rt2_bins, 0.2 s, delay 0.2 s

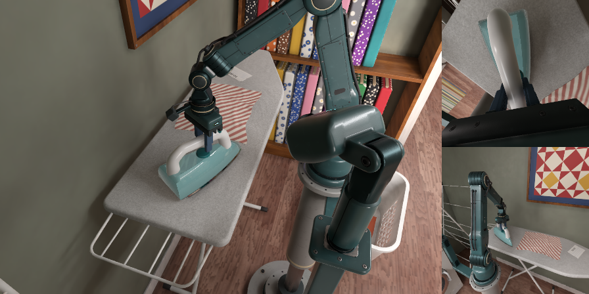R 356 92 990, 0 0 -100, 86 -51 0, 29. Camera 81 728 1599, 25 -70 -67, -94 -33 0

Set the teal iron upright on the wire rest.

0 128 128 141 128 128 128 255
